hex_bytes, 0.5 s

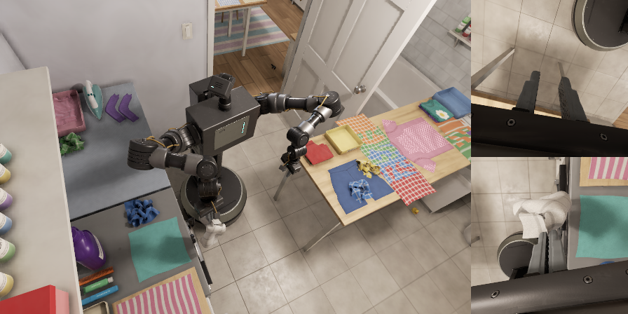R -7 1096 423, 6 98 -20, -80 -8 -60, 2. L 398 1235 753, 0 100 0, -49 0 87, 28. Base. Camera 2238, 8 83 56, 100 -9 0

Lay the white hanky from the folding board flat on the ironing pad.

7FC802800800800800F93800800800800800800BF61478027F5
